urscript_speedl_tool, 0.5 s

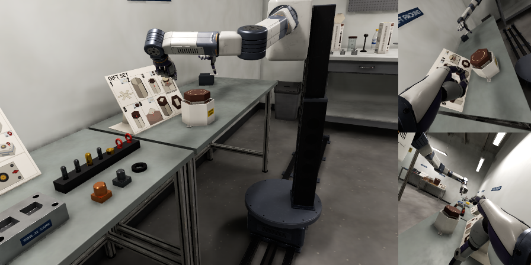R 57 287 1672, -4 72 -69, -32 -66 -68, 96, tips 15 -35 108, 21 128 109, 4 129 109, -13 129 106, -30 124 85. L -129 255 1134, 1 98 17, -6 17 -98, 0, tips 33 -78 94, 29 -109 121, 5 -40 64, -10 -38 59, -22 -37 55. Base. Camera 1327, -2 39 92, 100 5 0

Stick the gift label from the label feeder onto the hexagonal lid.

speedl(in_tool([-0.009, -0.179, -0.150, -0.46, -0.08, 0.25]), a=5) # right
rq_move(0) # right
set_thumb([0.000, 0.000, 0.000]) # right
set_index([0.000, 0.000, 0.000]) # right
set_middle([0.000, 0.000, 0.000]) # right
set_ring([0.000, 0.000, 0.000]) # right
set_little([0.000, 0.000, 0.000]) # right
speedl(in_tool([0.000, 0.000, 0.000, 0.00, 0.00, 0.00]), a=5) # left
rq_move(255) # left
set_thumb([0.000, 0.000, 0.000]) # left
set_index([0.000, 0.000, 0.000]) # left
set_middle([0.000, 0.000, 0.000]) # left
set_ring([0.000, 0.000, 0.000]) # left
set_little([0.000, 0.000, 0.000]) # left
set_base([0.000, 0.000, 0.000])
